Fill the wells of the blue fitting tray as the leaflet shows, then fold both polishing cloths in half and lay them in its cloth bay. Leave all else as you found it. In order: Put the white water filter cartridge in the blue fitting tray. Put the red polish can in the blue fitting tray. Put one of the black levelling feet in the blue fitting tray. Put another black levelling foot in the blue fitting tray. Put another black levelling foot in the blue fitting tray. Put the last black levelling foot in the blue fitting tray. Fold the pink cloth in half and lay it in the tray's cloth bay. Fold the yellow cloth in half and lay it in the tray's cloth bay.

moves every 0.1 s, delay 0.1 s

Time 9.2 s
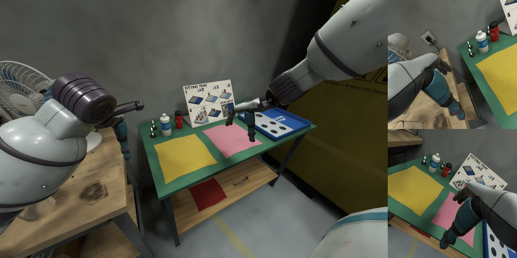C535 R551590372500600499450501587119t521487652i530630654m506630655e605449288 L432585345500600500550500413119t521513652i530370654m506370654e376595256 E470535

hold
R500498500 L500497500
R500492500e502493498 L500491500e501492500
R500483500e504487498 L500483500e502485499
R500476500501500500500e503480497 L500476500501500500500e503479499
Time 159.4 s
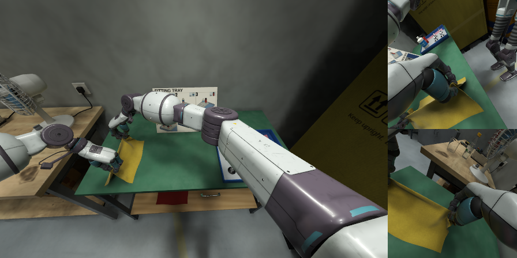C546 R395648376500600500400499492000t526557651i533576653m509564655e521582331 L402646325500600500400500492000t524456651i532434652m508443652e328556233 E497546

R520454502500500500500 L517457501
R531461502 L528464502
R541469503 L538471503
R549477503e549490508 L547479502500500499500
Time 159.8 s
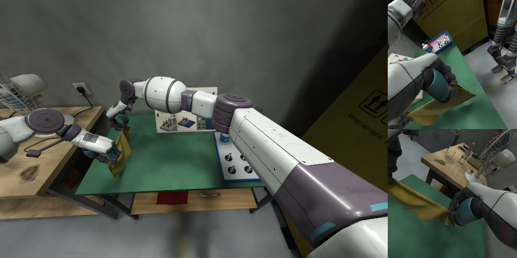C546 R403630377499600501400499492000t526557651i533576653m509564655e532572337 L409629326500600500400500492000t524456651i532434652m508443652e327554233 E497546

R553482504e552491506 L551483502
R554484504 L552485502
R554487503499501499500 L552486502e509508535
R553485503 L552486503e512507539
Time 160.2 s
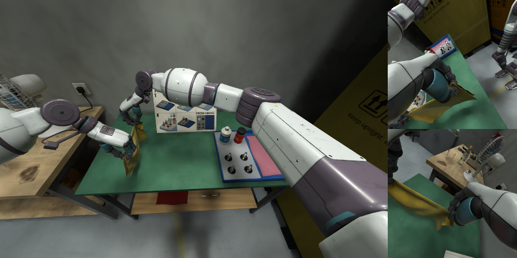C546 R423622378499600501400499492000t526557651i533577653m509564655e553569339 L429621326500600500400500493000t524456651i532434652m508443652e329557244 E497546

R553484503 L552486503500501500500e514508541
R554486503 L552487502e516509542
R554486503 L552485503
R554486503e546494490 L552486502
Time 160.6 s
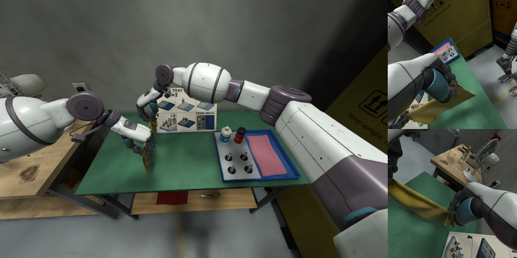C546 R445616379500600501400500493000t526557651i533577653m509564655e574567337 L450615328500600500400500493000t524456651i532434652m508443652e335561261 E497546

R554486503e545493489 L553486502
R554485503500501500500e544493487 L552486502
R554486503e542494485 L552486502500501499500
R554485503e540493484 L552486503
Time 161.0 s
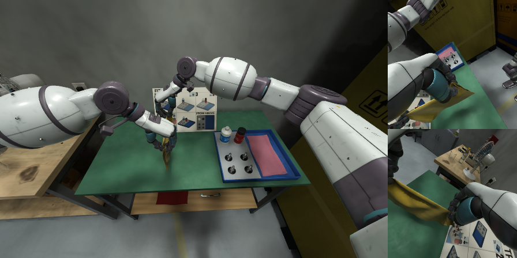C546 R467610380499600501400500494000t526557651i533577653m509564655e593564332 L472609328500600500400499493000t524456651i532434652m508443652e346563281 E497546

R554485502499500499500e538493483 L553486503
R554487503e537494482 L552487502
R554485503e536493481 L552486502
R554486503499501500500e535494480 L552487502501501500500
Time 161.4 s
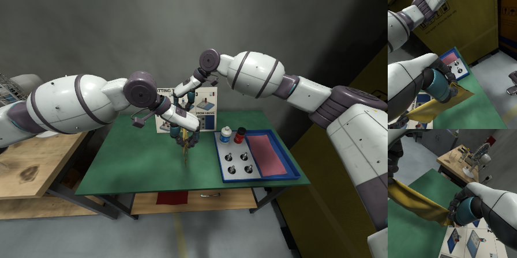C546 R489604381500600501400500494000t526557651i533577653m509564655e610562325 L494603329500600500400500494000t524456651i532434652m508443652e361563299 E497546

R554486503e533494479 L552486503
R554486502e531493478 L553486503
R554487502500500499500e529493478 L553486503
R554489502e528495478 L553489502
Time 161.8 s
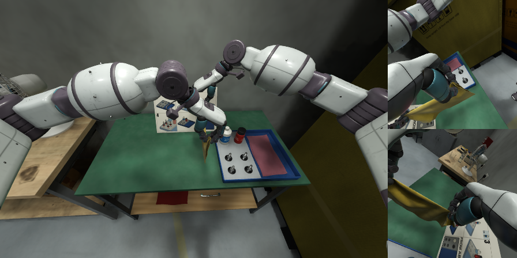C546 R512598382499600501400499495000t526557651i533577653m509564655e624559316 L516597330499600500400499495000t524456651i532434652m508443652e380561316 E497546

R554491503e527496478 L553491503500501499500
R555493503e525496477 L553494503
R555495503e524496477 L554496503
R555496503e522496477 L554497503
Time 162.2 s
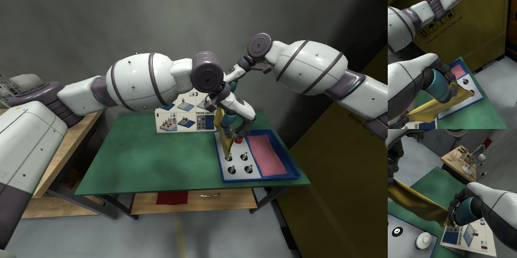C546 R534594383500600501400500495000t526557651i533577653m509564655e635557306 L538593331500600499400500496000t524456651i532434652m508443652e401559327 E497546

R556500502e520498478 L554500503
R556499503e519497478 L555499503
R555501503e517498480 L555501503
R555502503e515498481 L554503503
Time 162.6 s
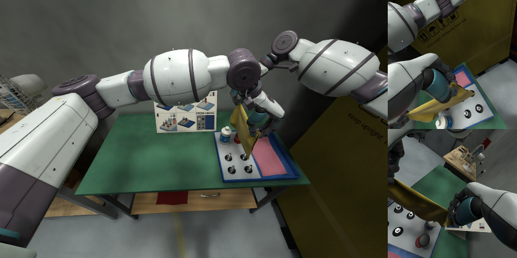C546 R557593384500600501400500495000t526557651i533577653m509564655e644556297 L561592332500600499400500496000t524456651i532434652m508443652e423557334 E497546

R552505503e513499482 L551506503
R541518502e510503485 L541519503
R528535501e507509489 L528535502
R513543502 L513544502
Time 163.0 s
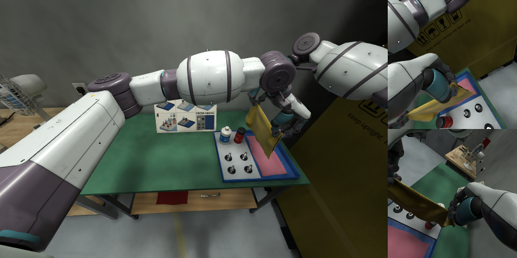C546 R578597385499600501400499495000t526557651i533577653m509564655e649556290 L581596333499600499400499496000t524456651i532434652m508443652e443557336 E497546

R503545502500501499500 L503546502
R499546501 L499547501e496524495
R500546500 L499548500e496524495
R502545500 L501547500e498525494
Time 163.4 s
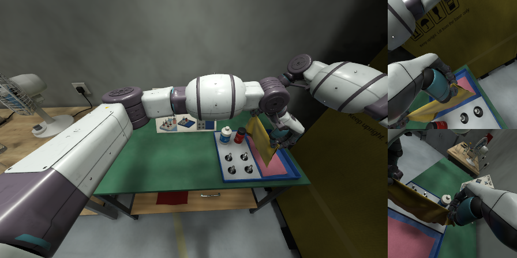C546 R581615385500600500400500496000t526557651i533577653m509564655e650562287 L585614333500600500400500496000t524456651i532434652m508443652e446567334 E497546

R504545500 L504547500e502526494
R512538501 L511540501
R520531501 L519534502
R525525502 L524527501
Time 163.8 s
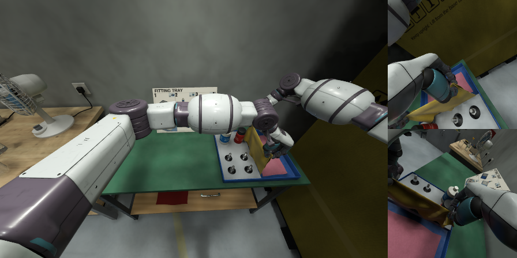C546 R583633385500600500400500496000t526557651i533577653m509564655e649568287 L587632333500600500400500496000t524456651i532434652m508443652e448577332 E497546

R526522501 L526525500
R526522501e501503497 L526523501
R526522501e501503498 L525524501
R525521502e500504498 L524523502
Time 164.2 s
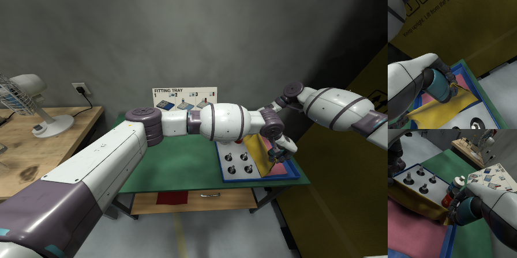C546 R594643385500600500400500496000t526557651i533577653m509564655e650571285 L598642334500600500400500496000t524456651i532434652m508443652e458583330 E497546

R524522501 L523523502
R523520502 L523522501
R522521501 L523522501e523518488
R522520501 L523522501e523524484
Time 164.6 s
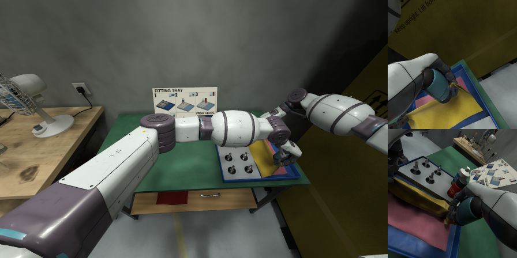C546 R604652386500600500400500496000t526557651i533577653m509564655e649573285 L608651334500600499400500496000t524456651i532434652m508443652e469587326 E497546

R522520501 L521521501e523521484
R519516501 L518518501e519512488
R514513501 L514514501
R508508501 L508509501
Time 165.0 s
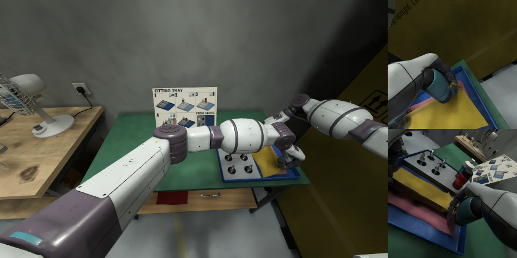C546 R613660386500600500400500496000t526557651i533577653m509564655e648576285 L617659335500600499400500496000t524456651i532434652m508443652e479595321 E497546

L502504501
hold
R499500500
hold
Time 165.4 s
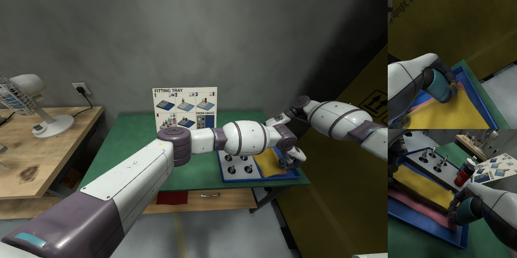C546 R615662386500600500400500496000t526557651i533577653m509564655e647577286 L619661335500600500400500496000t524456651i532434652m508443652e481596319 E497546

hold
hold
Rt498512494i499498499m499492495 Lt499489497i500501500m500504498
Rt497496499i500501501m500504498 Lt498498500i501493502m501491501
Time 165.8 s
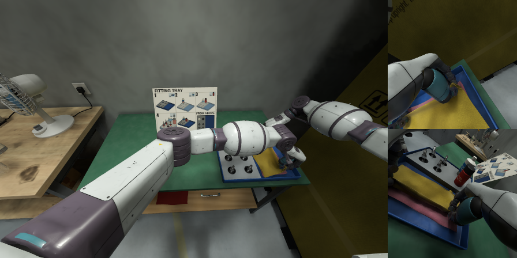C546 R615662386500600500400500496000t526557651i533577653m509564655e647577286 L619661335500600500400500496000t524456651i532434652m508443652e481596319 E497546

Rt496480502i500505502m500516500 Lt498508502i501485503m501480502
Rt495476503i501506502m500517500 Lt497512502i501485502m500476502
Rt496477502m500517501 Lt498513502i501489501m500481501
Rt499489501m500507501 Lt499506501m500491501
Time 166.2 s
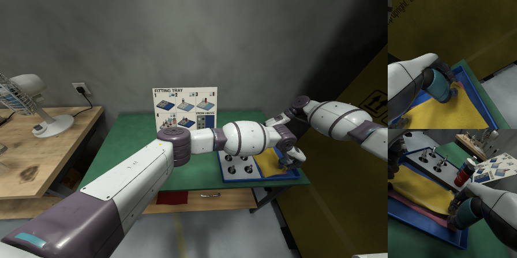C546 R615662386500600500400500496016t523542653i533581654m509577654e647577286 L619661335500600500400500496018t522461652i533421655m509425654e481596319 E497546

Rt500497500 Li500499500
hold
Rm500499500
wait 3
R505498500 L504498500
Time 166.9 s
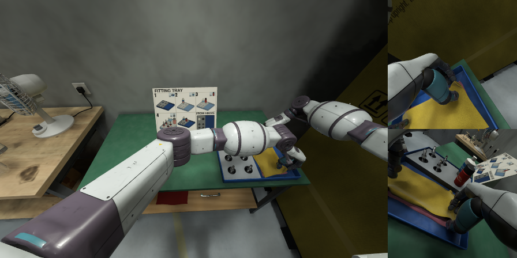C546 R615662386500600500400500496030t521533653i534583655m509583655e647577286 L619661335500600500400500496030t521467653i533417655m509416655e481596319 E497546

R514495500500501500500 L510495500500501500500
R520489501 L516490500
R522484501 L519484500
R519476501 L518476501
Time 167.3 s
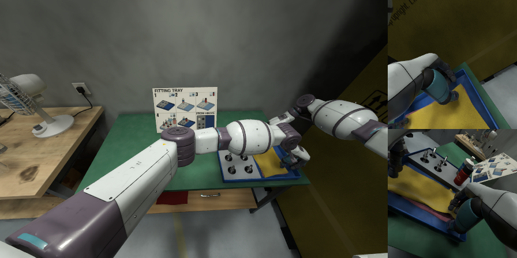C546 R621659387500600500400500497030t521533653i534583655m509583655e648576285 L623659335500600500400500497030t521467653i533417655m509416655e485594319 E497546

R516469500e506485497 L515469501
R510461500500499500500e507482497 L510462501501499500500
R504456500e507482496 L505455500e502475509
R501456500e506484496 L501455500500499500500e499475510
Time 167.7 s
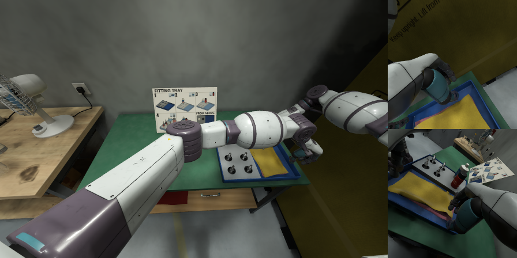C546 R627645387500600501400500496030t521533653i534583655m509583655e650571284 L629645335500600500400500496030t521467653i533417655m509416655e491588319 E497546

R500459500e505485497 L499459500
R500469499 L500469500
R500478500 L501478500e499484506
R500487500 L501487501e499485505
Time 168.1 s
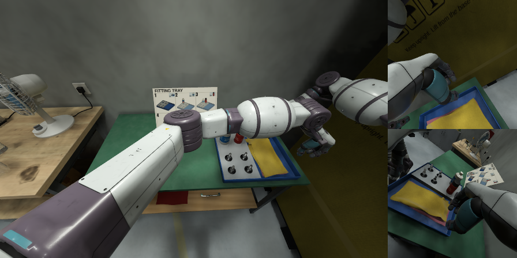C546 R627630387500600500400500496030t521533653i534583655m509583655e653565283 L629629335500600500400500496030t521467653i533417655m509416655e491579323 E497546

hold
hold
hold
R500500501
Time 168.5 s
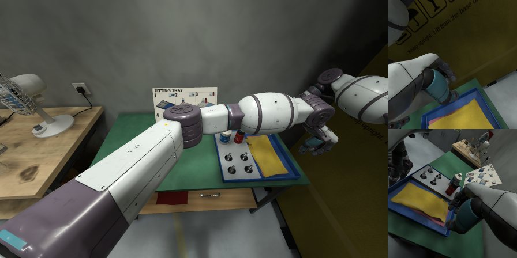C546 R627628387500600500400500496030t521533653i534583655m509583655e653563282 L629627335500600500400500496030t521467653i533417655m509416655e490575324 E497546

hold
hold
hold
hold
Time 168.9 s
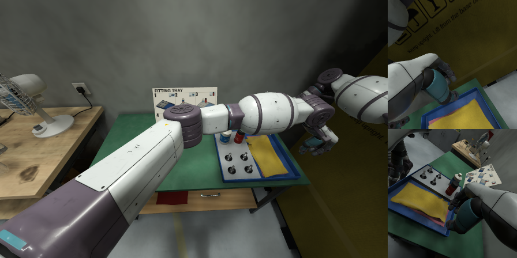C546 R627628387500600500400500496030t521533653i534583655m509583655e653564282 L629627335500600500400500496030t521467653i533417655m509416655e490575324 E497546

hold
hold
hold
hold
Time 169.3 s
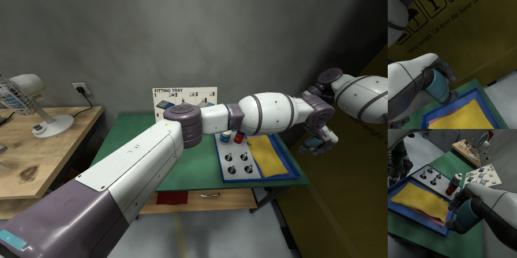C546 R627628387500600500400500496030t521533653i534583655m509583655e653564282 L629627335500600500400500496030t521467653i533417655m509416655e490575324 E497546

done
